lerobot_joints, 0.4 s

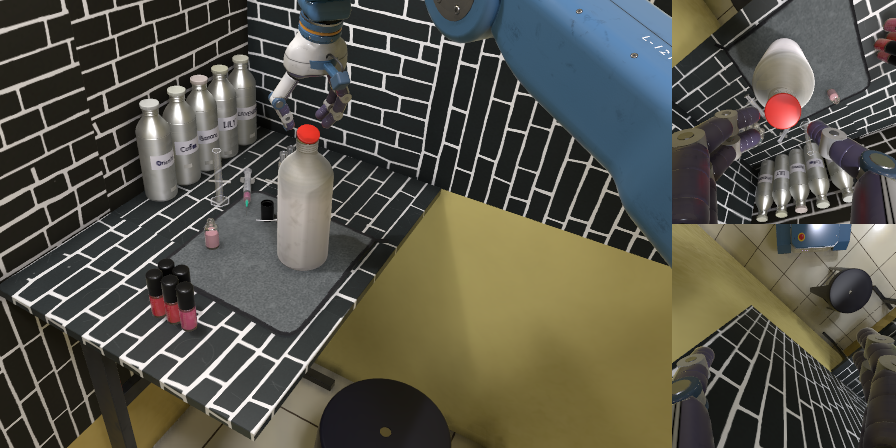R joints 158 0 92 0 -65 -90, 549 -225 444, 0 0 -100, 0 100 0, 126, tips 0 -75 146, 12 74 147, -12 74 147. L joints 112 12 40 -5 -60 -89, 751 354 286, 20 4 -98, -19 98 0, 43, tips 0 30 145, 12 -30 146, -12 -30 147. Torso joints 842. Camera -39 563 703, 75 -26 -61, -28 -96 7
{"right_j1.pos": 157.8, "right_j2.pos": 0.0, "right_j3.pos": 92.1, "right_j4.pos": 0.0, "right_j5.pos": -64.8, "right_j6.pos": -90.0, "right_grip.pos": 100, "right_thumb_x.pos": 0.0, "right_thumb_y.pos": -74.9, "right_thumb_z.pos": 145.6, "right_index_x.pos": 11.5, "right_index_y.pos": 73.6, "right_index_z.pos": 146.7, "right_middle_x.pos": -11.5, "right_middle_y.pos": 73.6, "right_middle_z.pos": 146.7, "left_j1.pos": 112.4, "left_j2.pos": 11.9, "left_j3.pos": 39.8, "left_j4.pos": -4.8, "left_j5.pos": -59.8, "left_j6.pos": -88.6, "left_grip.pos": 34, "left_thumb_x.pos": 0.0, "left_thumb_y.pos": 30.4, "left_thumb_z.pos": 145.1, "left_index_x.pos": 11.5, "left_index_y.pos": -29.8, "left_index_z.pos": 146.3, "left_middle_x.pos": -11.5, "left_middle_y.pos": -29.6, "left_middle_z.pos": 146.5, "t1.pos": 842.3}

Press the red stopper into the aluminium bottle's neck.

{"right_j1.pos": 157.8, "right_j2.pos": 0.0, "right_j3.pos": 92.1, "right_j4.pos": 0.0, "right_j5.pos": -64.8, "right_j6.pos": -90.0, "right_grip.pos": 100, "right_thumb_x.pos": 0.0, "right_thumb_y.pos": -74.9, "right_thumb_z.pos": 145.6, "right_index_x.pos": 11.5, "right_index_y.pos": 73.6, "right_index_z.pos": 146.8, "right_middle_x.pos": -11.5, "right_middle_y.pos": 73.6, "right_middle_z.pos": 146.8, "left_j1.pos": 112.8, "left_j2.pos": 11.8, "left_j3.pos": 39.8, "left_j4.pos": -4.8, "left_j5.pos": -60.3, "left_j6.pos": -88.5, "left_grip.pos": 34, "left_thumb_x.pos": 0.0, "left_thumb_y.pos": 30.5, "left_thumb_z.pos": 145.1, "left_index_x.pos": 11.5, "left_index_y.pos": -29.9, "left_index_z.pos": 146.2, "left_middle_x.pos": -11.5, "left_middle_y.pos": -29.8, "left_middle_z.pos": 146.5, "t1.pos": 842.3}
